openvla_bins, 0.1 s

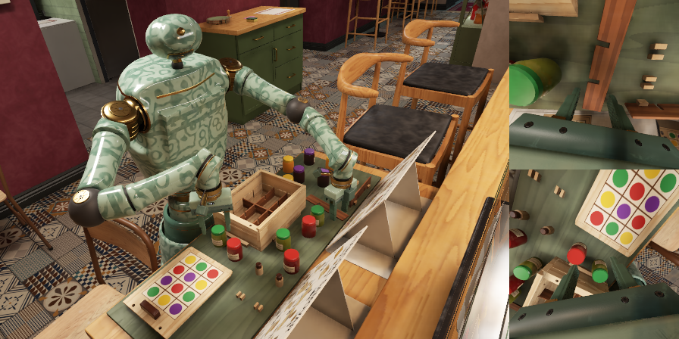R -110 166 1002, 7 84 54, -99 12 -6, 58. L 284 145 1187, 7 84 54, 76 -40 52, 50. Base. Camera 813, -7 -83 -55

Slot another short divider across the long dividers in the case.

128 128 128 128 128 128 135 128 128 128 128 128 128 116 128 128 128
